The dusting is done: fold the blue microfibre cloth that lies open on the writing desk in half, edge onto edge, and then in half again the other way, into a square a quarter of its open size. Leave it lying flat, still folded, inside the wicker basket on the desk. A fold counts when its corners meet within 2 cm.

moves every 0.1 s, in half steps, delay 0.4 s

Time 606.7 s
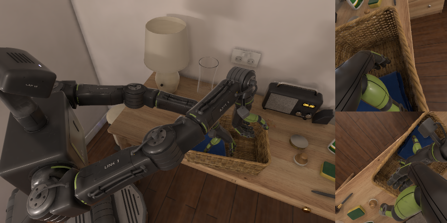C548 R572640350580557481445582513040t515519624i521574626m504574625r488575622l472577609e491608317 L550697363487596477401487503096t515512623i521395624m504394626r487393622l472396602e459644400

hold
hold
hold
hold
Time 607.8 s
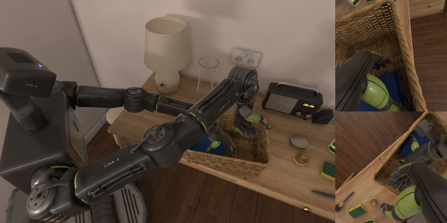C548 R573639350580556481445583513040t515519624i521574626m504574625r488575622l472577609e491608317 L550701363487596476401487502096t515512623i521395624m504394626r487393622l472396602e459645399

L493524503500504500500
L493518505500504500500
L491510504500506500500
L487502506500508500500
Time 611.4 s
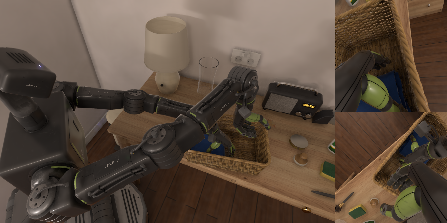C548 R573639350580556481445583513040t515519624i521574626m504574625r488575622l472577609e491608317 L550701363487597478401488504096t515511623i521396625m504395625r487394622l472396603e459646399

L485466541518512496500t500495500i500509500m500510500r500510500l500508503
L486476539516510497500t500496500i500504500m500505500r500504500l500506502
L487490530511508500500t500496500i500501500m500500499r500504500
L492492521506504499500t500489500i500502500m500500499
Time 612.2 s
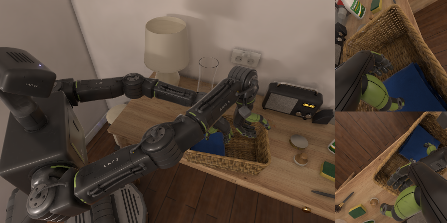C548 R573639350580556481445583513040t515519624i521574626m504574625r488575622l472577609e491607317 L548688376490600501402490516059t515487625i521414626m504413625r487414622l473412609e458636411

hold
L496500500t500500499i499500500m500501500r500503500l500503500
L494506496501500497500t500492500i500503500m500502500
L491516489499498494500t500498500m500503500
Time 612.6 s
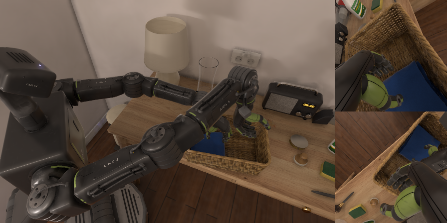C548 R573639350580556481445583513040t515519624i521574626m504574625r488575622l472577609e491607317 L548688377490600501402490516060t515490625i521415626m504415626r487414622l473412609e458636412

L487528481499498492500t500492500i500505500m500503500
L484536479500496489500t500503500i500501500m500501500
L485542480499496487500i500499500
L486542482497498488500
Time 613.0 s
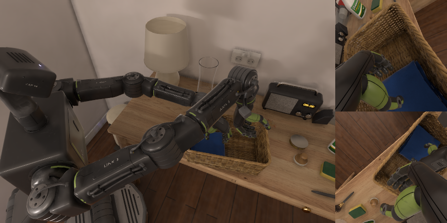C548 R573639350580556481445583513040t515519624i521574626m504574625r488575622l472577609e491607317 L547691375493600501401493515054t515486624i521418626m504417626r487417622l473415609e458637414

L488538488499498492500
L491534489499500494500
L493526494
L495518498499500498500
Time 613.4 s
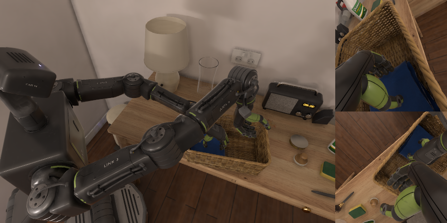C548 R573639350580556481445583513040t515519624i521574626m504574625r488575622l472577609e491607317 L545700371501600500401501513056t515489624i521418626m504418626r487417622l473415609e456642418

L497510499
L497510499
L496510502
L496508502
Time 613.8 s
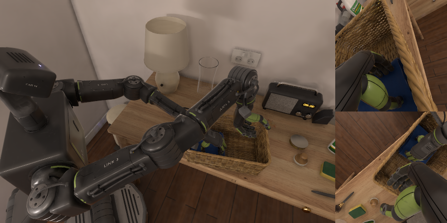C548 R573639350580556481445583513040t515519624i521574626m504574625r488575622l472577609e491607317 L544705369504600499401504513056t515489624i521418626m504418626r487417622l473415609e456646418

hold
hold
Lm500500499
hold
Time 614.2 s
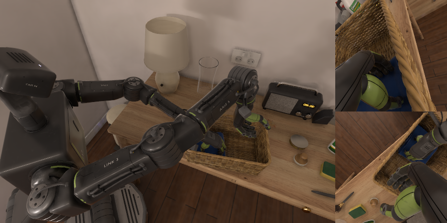C548 R573639350580556481445583513040t515519624i521574626m504574625r488575622l472577609e491607317 L544707369504600499401504513056t515489624i521417626m504417626r487417622l473415609e456647418

hold
L495500498500502500500i500501499
L489500496500506500500
L488500492500508500500
L488500492500508500500m500501501
L487500495500508500500
L487500495500508500500i501500501
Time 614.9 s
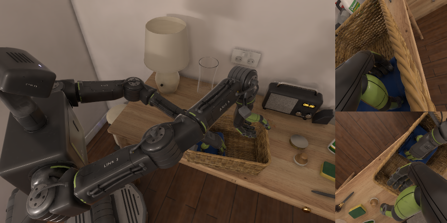C548 R573639350580556481445583513040t515519624i521574626m504574625r488575622l472577609e491608317 L543707369504600500401504515056t515488624i521418625m504417625r487417622l473415609e456647418

L487500495500506500500
L489500494500506500500
L491500495
L495500498498502501500
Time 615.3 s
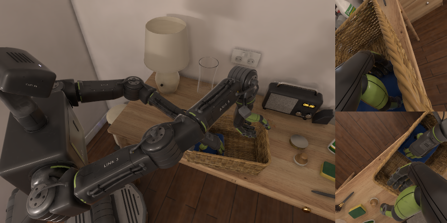C548 R573639350580556481445583513040t515519624i521574626m504574625r488575622l472577609e491608317 L542707368504600500402504521055t515488624i521418625m504418626r487417622l473415609e455647420

hold
hold
L494500501
L492500501500498500500t501502501i499500500m500499500
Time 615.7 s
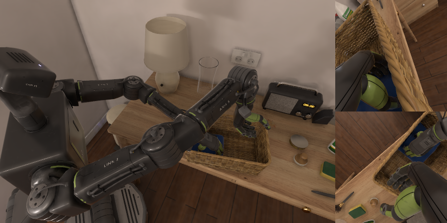C548 R573639350580556481445583513040t515519624i521574626m504574625r488575622l472577609e491607317 L540707367504600499403504523055t514488624i521418626m504418626r487417622l473415609e455648421

L492500501
L492500501500498500500t501502500
hold
hold
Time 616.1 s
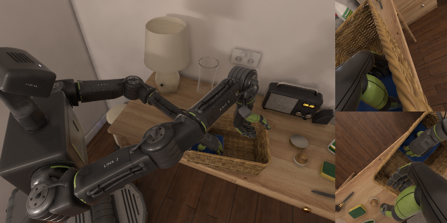C548 R573639350580556481445583513040t515519624i521574626m504574625r488575622l472577609e491607317 L540707367504600499403504523055t515488624i521418626m504418626r487417622l473415609e455648421

L496500502t502503500m500501500
Lm500501499
hold
L496498502i501500499
L496494502t501502500
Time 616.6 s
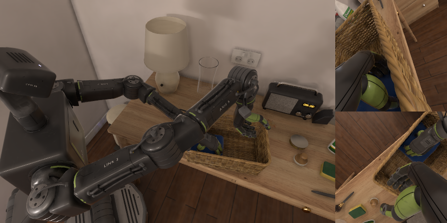C548 R573639350580556481445583513040t515519624i521574626m504574625r488575622l472577609e491608317 L539707367504600499403504522056t515489624i521418626m504418625r487417622l473415609e454648422

L496490500
L496486502t500504500i500498500m499498500r500498500l500498500
L498474505t500504500m500498501
L500464511501498502500
L503452523501496502500t499500500
L506444534501496502500t499500500i500498501m500498500r500498500l500498500
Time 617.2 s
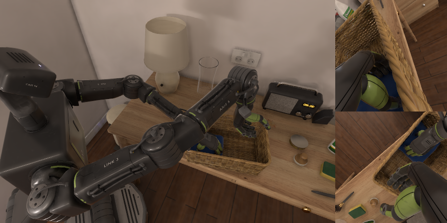C548 R573639350580556481445583513040t515519624i521574626m504574625r488575622l472577609e491608317 L539706367504600499403504522057t516490624i522418625m504418625r487417622l472415609e454647422

L508438538501496502500e498462514
L505438535499496503500
L500442530501496502500
L498450525501496502500
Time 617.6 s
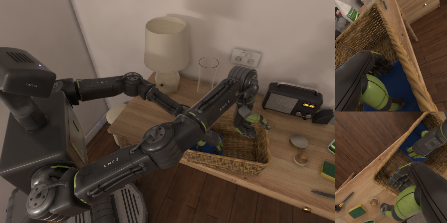C548 R573639350580556481445583513040t515519624i521574626m504574625r488575622l472577609e491607317 L540698371503600500402503520062t516493624i521416625m504416626r487415622l472413609e454642425

L499460518
L499474513501498502500
L499486507
hold
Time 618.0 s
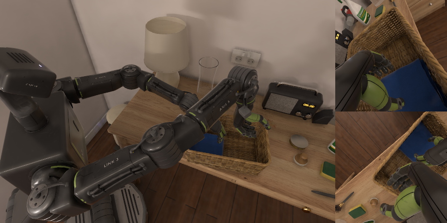C548 R573639350580556481445583513040t515519624i521574626m504574625r488575622l472577609e491608317 L541686378501600500402501518064t515493624i521414626m504414625r487414622l472411609e453635428

hold
hold
hold
L497498499
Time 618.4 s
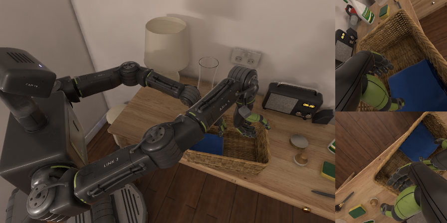C548 R573639350580556481445583513040t515519624i521574626m504574625r488575622l472577609e491608317 L541681380500600500401500516064t515493624i521414626m504414625r487414622l472411609e453633428

L499500498
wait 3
R485498491t500497500i500503500m500503500r500503500l500503500 L487476501498502496500t500504500i500496500m500496500r500495500l500497499
R473500483t500495500i500505500m500505500r500506500l500505500 L477454503499504492500t500506500i500494500m500494500r500493500l500495498
R454500470t500492500i500508500m500509500r500509500l501506500 L457442506497504488500t500507500i500493500m500493500r500493500l500494498
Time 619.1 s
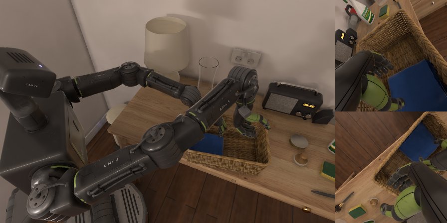C548 R573639350580556481445583513040t515519624i521574626m504574625r488575622l472577609e491608317 L542682380500600500401500516064t515493624i521414626m504414625r487414622l472411609e453634428

R440502463501500502500t500493500l500505500 L437446506497506488500t500505500
R436502458m500504500l500504500 L420458511499506487500e453478571
R436504458t500496500i500503500m500503500r500503500l500504500 L409474512497506488500m500499500
R436504458t500493500i500507500m500506500r500506500l500507499e491490425 L405490511496504491500
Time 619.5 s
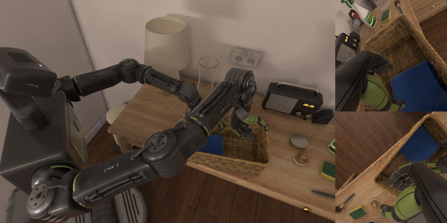C548 R568639347581556481446583513050t515515624i521579626m504579625r488580622l472582610e493605305 L537674380506600499402506519075t515498625i521408626m504408625r487407622l472408608e450631434

R433504457502502504500 L404500510498502490500
R432504454 L403510508498502490500
R429506453t500496500i500504500m500504500r500504500l500503499 L406522504498502490500
R428506451499500503500t500496500i500504500m500504500r500504500l500503499 L420542502499500492500
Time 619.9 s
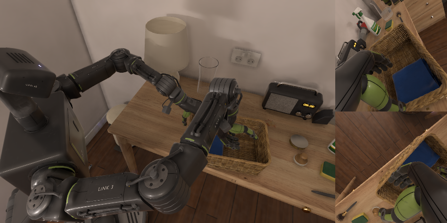C548 R554641338581556481445583513062t515508624i521585626m504586625r488586622l472589609e492603285 L520668383515599497404515522080t515501624i521406626m504406625r487406622l472405607e439628450

R429504453t500496500i500504500m500505500r500505500l500504499e479500437 L436560500498500495500
R440504459e479498448 L458576499498500496500
R453504468502500504500 L476586500
R465502476 L490586498
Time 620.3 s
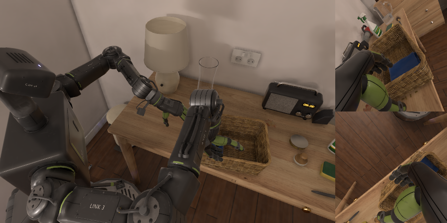C548 R537642326580557481444582513076t515501624i521592626m504592625r488593622l472594607e489603270 L499675384524597495406525522080t515501624i521406626m504406625r487406622l472405607e428633460

R475500483 L504578498500500500500e499544494
R483500490 L507558497
R489498496 L506538499
L502518499
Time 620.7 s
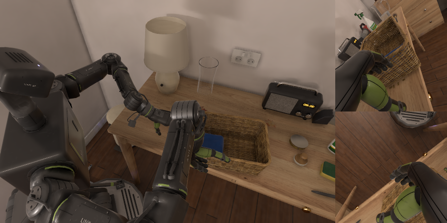C548 R528643320579559482443581514079t514500624i521594626m504594625r487595622l473594607e485603260 L495692383525597494406526522080t515501625i521406626m504406625r487406622l472405607e424645461

hold
hold
L498498501
hold
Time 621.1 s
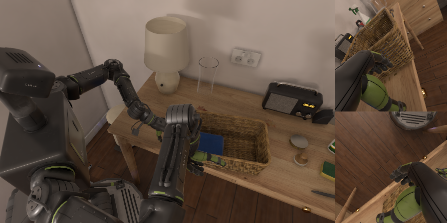C548 R527644319579559482443581514079t514500624i521594626m504594625r487595622l473594607e484604258 L497700383525597494406526522080t515501625i521406626m504406625r487406622l472405607e425651460

hold
hold
R500498500
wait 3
L505498498
L512498497
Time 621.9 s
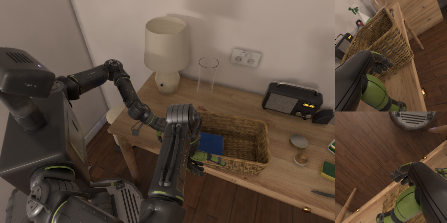C548 R527644319579559482443581514079t514500624i521594626m504594625r487595622l473594607e484604258 L497700383525597494406526522080t515501625i521406626m504406625r487406622l472405607e425651460

L514496496
L514496496
L514498496
L517498499
L523498498
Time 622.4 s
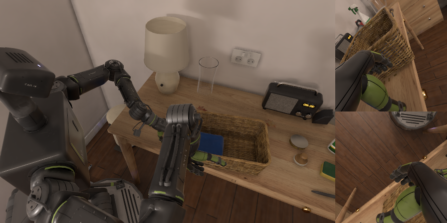C548 R527644319579559482443581514079t514500624i521594626m504594625r487595622l473594607e484604258 L499700382525597494406526522080t515501625i521406626m504406625r487406622l472405607e426651459

L530498498
L533498496
L538496496
R498498501 L537496495m500499500e523488483
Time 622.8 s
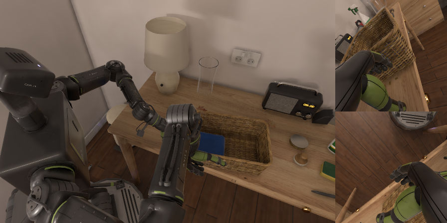C548 R527644319579559482443581514079t514500624i521594626m504594625r487595622l473594607e484604258 L503700382525597494406526522080t515501625i521406626m504406626r487406622l472405607e428651457

L538496496
L535498495
L533498496m500498499
L530496498
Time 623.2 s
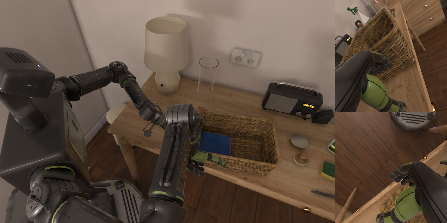C548 R527644319579559482443581514079t514500624i521594626m504594625r487595622l473594607e484604258 L512700381525597494406526522080t515501625i521406626m504406626r487406622l472405607e433649454

L525496498
L519496498499500498500
L513498499
L507498501
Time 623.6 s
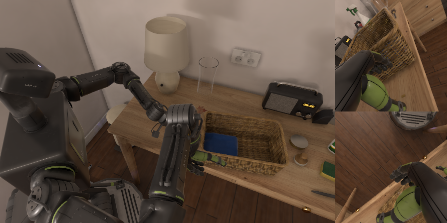C548 R527644319579559482443581514079t514500624i521594626m504594625r487595622l473594607e484604258 L519700380525597494406526522080t515501624i521406626m504406625r487406622l472405607e437649450

L504498500
hold
hold
hold
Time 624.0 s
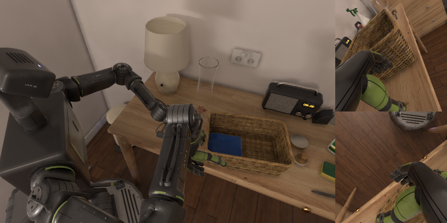C548 R527644319579559482443581514079t514500624i521594626m504594625r487595622l473594607e484604258 L522700380526596494406526522080t515501624i521406626m504406625r487406622l472405607e438649448

L480492504m500499501
L459484507t500506500i500493500m500492501r500493500l500495497
L445468513500498500500t500510499i499492500m500490500r500490500l500492496
L441452520i499493499m500492500r500491499e470470535
L444440522500498500500i500496499l500497499e470456535
